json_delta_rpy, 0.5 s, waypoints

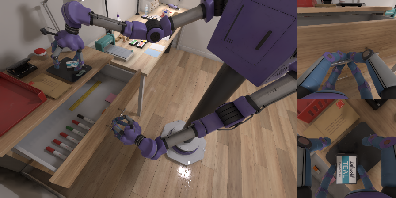R 849 -454 993, 42 -1 -91, -67 -68 -30, 107, tips 0 -68 178, 69 0 179, 1 59 180, -59 -1 180. L 697 -95 790, 38 -90 -21, -60 -41 69, 14, tips 0 14 177, 10 0 178, -1 -19 178, -19 -3 177. Camera 767 313 1493, -35 -54 -77, -89 44 10

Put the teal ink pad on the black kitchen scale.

{"right": {"position": {"x": 22.4, "y": -26.3, "z": -12.2}, "rotation": {"roll": -0.7, "pitch": -0.6, "yaw": -11.6}, "grip": 0.53, "thumb": {"thumb_x": 0.0, "thumb_y": -0.2, "thumb_z": 0.0}, "index": {"index_x": 0.3, "index_y": 0.0, "index_z": 0.0}, "middle": {"middle_x": -1.9, "middle_y": -2.9, "middle_z": -0.3}, "ring": {"ring_x": 2.9, "ring_y": 1.9, "ring_z": -0.3}}, "left": {"position": {"x": -0.7, "y": 1.9, "z": 0.1}, "rotation": {"roll": 0.1, "pitch": 0.0, "yaw": 0.2}, "grip": 0.00, "thumb": {"thumb_x": 2.0, "thumb_y": -11.0, "thumb_z": -7.0}, "index": {"index_x": -18.0, "index_y": -9.8, "index_z": -12.0}, "middle": {"middle_x": 8.1, "middle_y": 19.0, "middle_z": -12.0}, "ring": {"ring_x": 11.1, "ring_y": 13.0, "ring_z": -6.0}}}
